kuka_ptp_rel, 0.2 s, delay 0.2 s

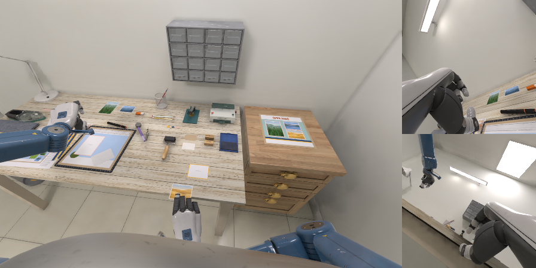R joints 33 16 -115 103 -78 -94 103, 433 151 758, 86 29 -42, 40 13 91, 18, tips 22 38 176, 22 92 178, 9 61 104, -14 57 93, -30 56 84. L joints 103 86 -134 105 -21 -48 121, 732 721 940, 59 30 -75, -67 -34 -66, 18, tips 24 -39 155, 24 -95 156, 9 -62 105, -14 -57 94, -30 -55 85. Torso joints 380. Camera 136 15 1496, 71 9 -70, 13 -99 0

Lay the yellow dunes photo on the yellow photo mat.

R: PTP_REL {A1 0.05, A2 -0.08, A3 0.14, A4 -0.11, A5 0.11, A6 0.14, A7 0.03}
R: GRIP(18.9)
R: SET_index({index_x -0.4, index_y -1.2, index_z 0.0})
